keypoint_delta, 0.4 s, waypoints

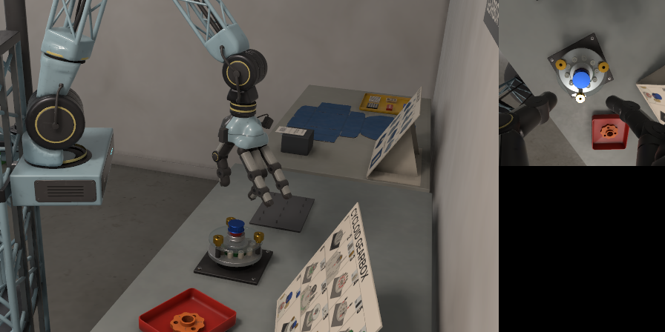R 4 577 1311, -1 100 0, 70 0 -71, 70, tips 0 -48 176, 30 124 157, 0 46 178, -30 125 157. Camera 792, 2 37 93, 100 -5 0

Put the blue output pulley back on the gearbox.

done
